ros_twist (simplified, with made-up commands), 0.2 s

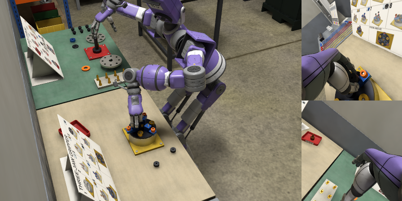R 422 -156 332, 0 0 -100, 100 0 0, 96, tips 15 -12 123, 21 106 124, 4 106 125, -13 107 122. L 484 356 121, 0 0 -100, -29 -96 0, 23, tips 15 -26 124, 24 -63 126, 6 -64 125, -10 -40 66. Base. Camera 888 1447 1211, -32 -70 -64, -90 43 -2

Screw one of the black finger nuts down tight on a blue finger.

right_twist: {linear: {x: 0.000, y: 0.000, z: 0.000}, angular: {x: 0.00, y: 0.00, z: 0.00}}
right_gripper: {position: 0.096}
right_thumb: {thumb_x: 0.000, thumb_y: 0.000, thumb_z: 0.000}
right_index: {index_x: 0.000, index_y: 0.000, index_z: 0.000}
right_middle: {middle_x: 0.000, middle_y: 0.000, middle_z: 0.000}
right_ring: {ring_x: 0.000, ring_y: 0.000, ring_z: 0.000}
left_twist: {linear: {x: 0.000, y: -0.002, z: -0.003}, angular: {x: 0.00, y: 0.01, z: -2.16}}
left_gripper: {position: 0.004}
left_thumb: {thumb_x: 0.011, thumb_y: -0.121, thumb_z: -0.042}
left_index: {index_x: -0.007, index_y: 0.046, index_z: -0.019}
left_middle: {middle_x: -0.003, middle_y: 0.057, middle_z: -0.027}
left_ring: {ring_x: 0.000, ring_y: 0.002, ring_z: -0.009}
cmd_vel: {linear: {x: 0.000, y: 0.000}, angular: {z: 0.00}}
